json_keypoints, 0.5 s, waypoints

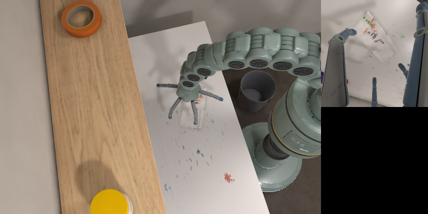R 216 -475 86, 1 -2 -100, 95 30 0, 171, tips 0 -92 192, 139 -45 165, 54 74 191, -54 74 192, -139 -45 165. Camera 648 -246 1341, -27 -24 -93, -53 84 -6
{"arm": {"points": [214.5, -472.2, 205.5, 124.9, -503.7, 85.3, 306.6, -446.0, 85.8], "thumb": [0.0, -91.6, 191.8], "index": [138.8, -45.1, 164.6], "middle": [53.7, 73.9, 191.4], "ring": [-53.9, 74.2, 191.5], "little": [-138.6, -45.0, 165.1]}}

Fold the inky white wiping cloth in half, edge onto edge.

{"arm": {"points": [152.8, -477.6, 176.1, 81.5, -498.5, 54.9, 232.2, -474.4, 58.2], "thumb": [0.0, -77.6, 191.8], "index": [137.6, -44.4, 165.8], "middle": [39.9, 54.5, 191.4], "ring": [-40.0, 54.7, 191.4], "little": [-137.9, -44.8, 165.5]}}
